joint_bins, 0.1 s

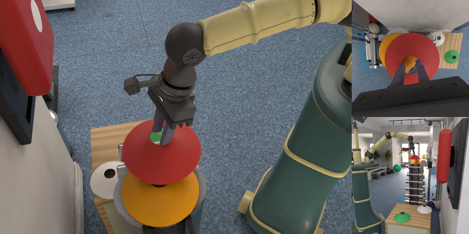R joints 23 41 -23 66 20 61 -17, 590 -364 1301, 22 -13 -97, -50 -87 1, 28. Torso joints 880. Camera 920 -116 1840, -55 -35 -76, -54 84 0

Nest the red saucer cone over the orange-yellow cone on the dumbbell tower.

125 133 129 122 128 128 133 78 128
